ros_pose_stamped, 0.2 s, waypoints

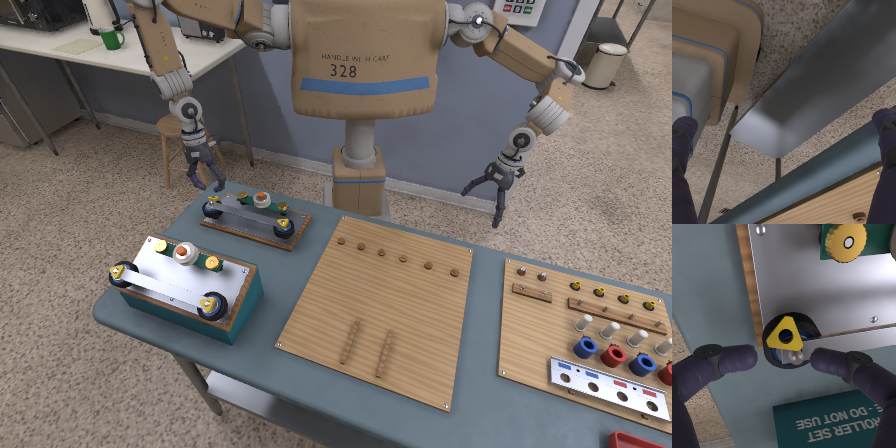R 259 -452 972, 24 9 -97, 47 86 19, 35, tips 0 -26 130, 0 25 131. L 292 340 915, 8 -24 -97, 94 34 0, 126, tips 0 75 146, 0 -74 147. Base. Camera 1078 -120 1653, -70 3 -71, 4 100 0
right_pose: {position: {x: 0.2591, y: -0.4520, z: 0.9719}, orientation: {x: 0.250, y: 0.960, z: 0.071, w: 0.104}}
right_gripper: {position: 0.0347}
right_thumb: {thumb_x: 0.0000, thumb_y: -0.0260, thumb_z: 0.1301}
right_index: {index_x: 0.0000, index_y: 0.0253, index_z: 0.1307}
left_pose: {position: {x: 0.2922, y: 0.3402, z: 0.9152}, orientation: {x: 0.570, y: 0.811, z: -0.074, w: 0.104}}
left_gripper: {position: 0.1261}
left_thumb: {thumb_x: 0.0000, thumb_y: 0.0746, thumb_z: 0.1460}
left_index: {index_x: 0.0000, index_y: -0.0740, index_z: 0.1466}
base: {forward: 0.0000, left: 0.0000, turn_left: 0.000}

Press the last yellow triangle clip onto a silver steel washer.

right_pose: {position: {x: 0.2586, y: -0.4498, z: 0.9708}, orientation: {x: 0.197, y: 0.971, z: 0.034, w: 0.131}}
right_gripper: {position: 0.0344}
right_index: {index_x: 0.0000, index_y: 0.0254, index_z: 0.1306}
left_pose: {position: {x: 0.2925, y: 0.3403, z: 0.9155}, orientation: {x: 0.570, y: 0.811, z: -0.074, w: 0.105}}
